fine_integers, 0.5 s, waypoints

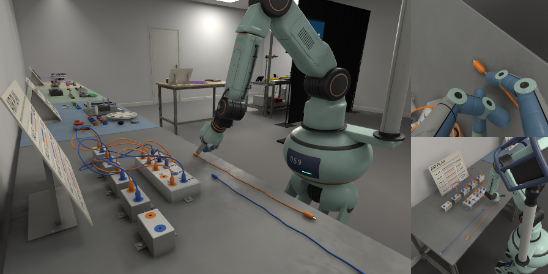R 368 -259 47, 5 -66 -75, -6 75 -66, 26, tips 0 28 102, 15 9 146, -15 9 146. Base. Camera 876 538 390, -53 -80 -30, -84 55 1
36821,-25934,4707,-1178,29129,-10963,2571,0,2801,10246,1479,870,14646,-1509,863,14645,0,0,0

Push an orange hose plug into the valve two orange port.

36858,-27782,4141,-1105,29125,-10987,2624,0,2856,10202,1473,875,14650,-1536,853,14692,2,-22,0
